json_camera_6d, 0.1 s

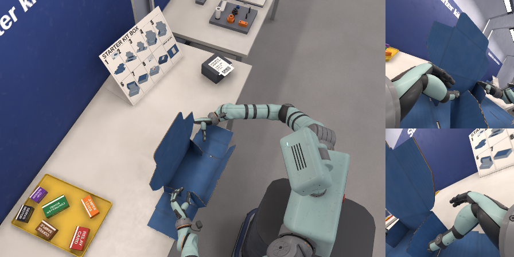R -2 33 1476, -42 86 -29, -91 -37 19, 81, tips 14 -18 99, 18 89 104, 3 89 106. L -33 259 1322, 38 -68 63, 87 50 1, 16, tips 13 -25 104, 17 -53 106, 4 -53 105. Base. Camera 2137, 0 -51 -86
{"right": {"position": [-0.002, 0.033, 1.476], "rotation": [-0.057, -0.340, -0.939, -0.908, -0.374, 0.191], "gripper": 0.081, "thumb": [0.014, -0.018, 0.099], "index": [0.018, 0.089, 0.104], "middle": [0.003, 0.089, 0.106]}, "left": {"position": [-0.033, 0.259, 1.322], "rotation": [0.317, -0.543, -0.778, 0.868, 0.496, 0.007], "gripper": 0.016, "thumb": [0.013, -0.025, 0.104], "index": [0.017, -0.053, 0.106], "middle": [0.004, -0.053, 0.105]}, "base": [0.000, 0.000, 0.000]}

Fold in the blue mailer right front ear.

{"right": {"position": [0.031, 0.020, 1.486], "rotation": [-0.038, -0.324, -0.945, -0.904, -0.392, 0.170], "gripper": 0.081, "thumb": [0.012, -0.014, 0.101], "index": [0.018, 0.089, 0.104], "middle": [0.003, 0.089, 0.105]}, "left": {"position": [-0.034, 0.262, 1.327], "rotation": [0.299, -0.551, -0.779, 0.873, 0.487, -0.010], "gripper": 0.016, "thumb": [0.013, -0.025, 0.104], "index": [0.018, -0.054, 0.106], "middle": [0.002, -0.053, 0.105]}, "base": [0.000, 0.000, 0.000]}
